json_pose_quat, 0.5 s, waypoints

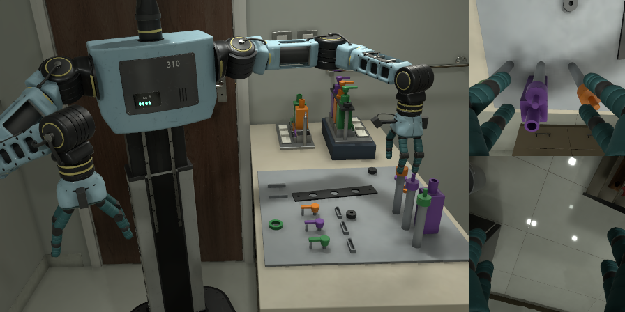R 471 -231 247, 0 0 -100, 0 100 0, 112, tips 19 -66 131, 19 66 131, -19 66 131, -19 -66 131. L 412 554 211, 0 -1 -100, -94 35 0, 68, tips 18 42 131, 19 -42 131, -19 -42 131, -19 42 131. Base. Camera 1203 -201 720, -85 31 -43, 36 93 -4
{"right": {"position": [0.471, -0.231, 0.247], "rotation": [0.001, 0.000, -1.000, 0.000], "gripper": 0.112, "thumb": [0.019, -0.066, 0.131], "index": [0.019, 0.066, 0.131], "middle": [-0.019, 0.066, 0.131], "ring": [-0.019, -0.066, 0.131]}, "left": {"position": [0.412, 0.554, 0.211], "rotation": [0.005, 0.568, -0.823, 0.005], "gripper": 0.068, "thumb": [0.018, 0.042, 0.131], "index": [0.019, -0.042, 0.131], "middle": [-0.019, -0.042, 0.131], "ring": [-0.019, 0.042, 0.131]}, "base": [0.000, 0.000, 0.000]}

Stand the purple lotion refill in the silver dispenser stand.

{"left": {"position": [0.460, 0.620, 0.203], "rotation": [-0.002, 0.572, -0.820, 0.001], "index": [0.019, -0.043, 0.131], "middle": [-0.019, -0.043, 0.131]}}
